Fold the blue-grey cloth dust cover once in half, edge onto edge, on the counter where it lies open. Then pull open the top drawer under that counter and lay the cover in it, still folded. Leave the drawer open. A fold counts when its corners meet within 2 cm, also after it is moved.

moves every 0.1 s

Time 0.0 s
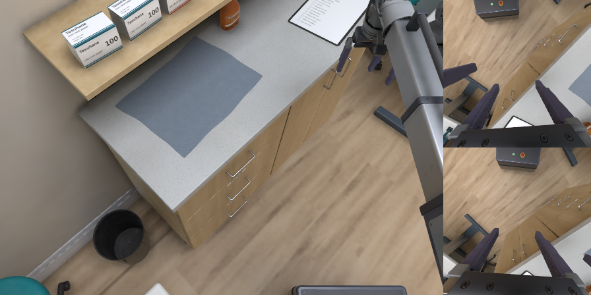C563 R627697402500600500400500500080e635634377 L595697414500600500400500500080e595634389

R500499499500500500460 L500499499500500500460
R495499504502501501460 L492499499501500502460
R486499513504503501460 L480498499502501504460
R474498523507506503500 L463498498502502507500
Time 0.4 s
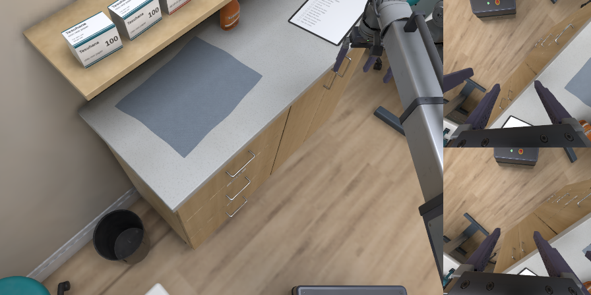C563 R624697405499600503400499503069e633634378 L590697414497600501400497501071e593634388

R464497532509508504460 L449497498503503510460
R457496535511509505460 L440496497503503512460
R454495536511510506460 L437495495503503513460
R453493535512510507460 L436493493502503513460
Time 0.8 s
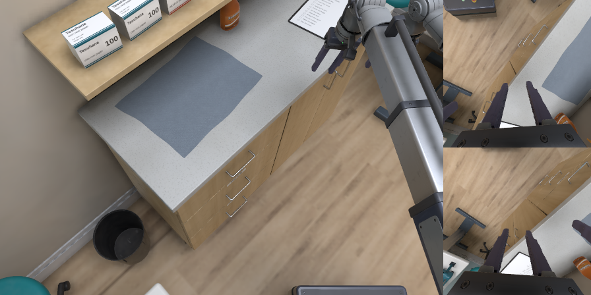C563 R608696418494598517401491515033e622634383 L567696413482598505402482505035e583634385

R452492533511510508463 L438492492502503514460
R452491530511509509500 L439491491501504514500
R451490529510509509500 L440489489500504514500
R450489527510509510500 L439488488500504514500
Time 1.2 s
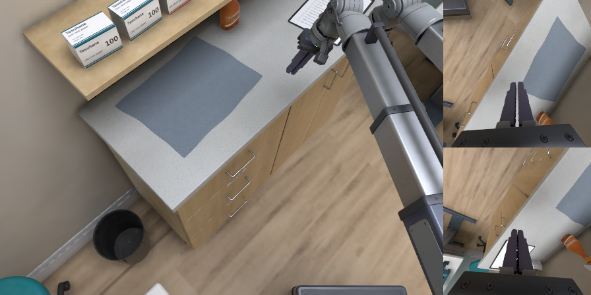C563 R589693430486594531406478525000e610634387 L544693409465593507407465509000e571634381

R449487525510509511500 L439487487499503514500
R449486522509509512500 L441486486499503514500
R449485520509509512500 L441484484498504514500
R448484518508508513500 L442483482497504514500
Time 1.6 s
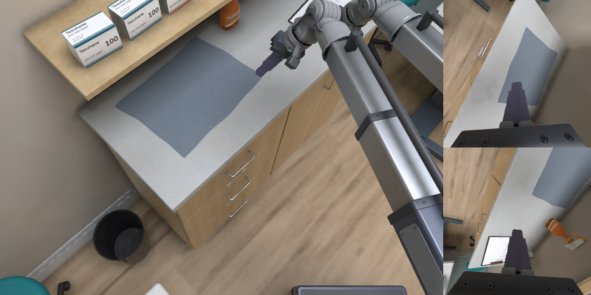C563 R569689439477587544414461532000e597634389 L521688404449586508415449515000e560634376

R447482516508508513500 L443482482496504515500
R446481514508508515500 L443480480495504515500
R447480510507507515500 L445480480495504515500
R447479507507507516500 L444479478494504515500
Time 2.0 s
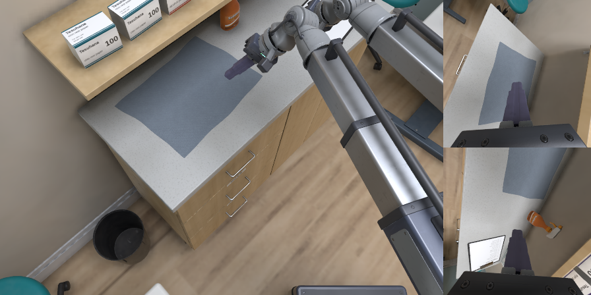C563 R548682444466576555427442535000e584634388 L499682397435575505427435523000e549634370

R446478505507506516500 L445477477493503515500
R447476502506506517500 L447476476492503514500
R447475499505506518500 L448475475492503515500
R448474495505505519500 L449474474491504514500
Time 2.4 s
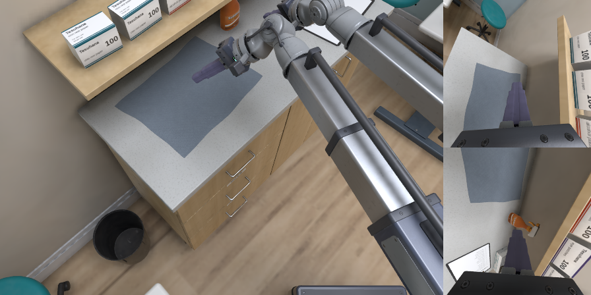C563 R527674445455563563445425536000e571634385 L478674388422562501441426533000e538634365

R448472492504505519500 L449473473490503515500
R455474491503504518500 L456475476490503513500
R467479491502502514500 L467480482493502510500
R481486494502501508500 L482486489495501506500
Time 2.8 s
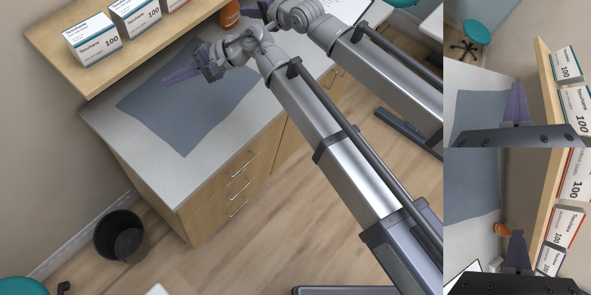C563 R511666442446551568464414535000e561634380 L462666380413550498454423544000e528634359

L492492494
R500496499500500501500
R502498499
hold
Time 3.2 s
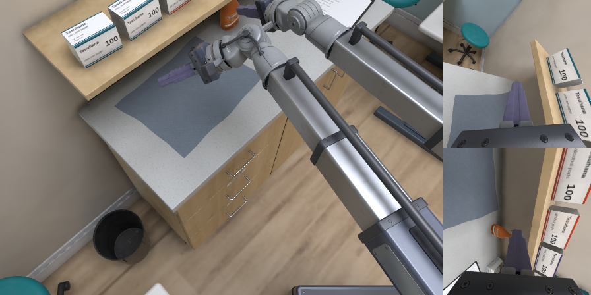C563 R510665441445549568465413535000e560634379 L460665379413549497455423545000e527634358

R501498499
hold
L502497499
L503497499
hold
L502497499500500500500
hold
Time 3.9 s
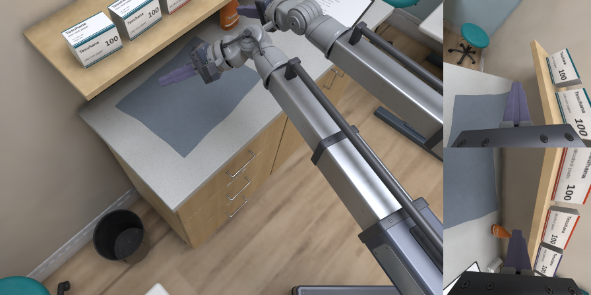C563 R510665441446549568465413535000e560634379 L461665379412548497456422545000e527634358

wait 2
R501499499 L501499499
R501502499e499504500 L501503499e500504499
R501507499e499509500 L501507499e500509499
R501513499e500515499 L501513500e500515500
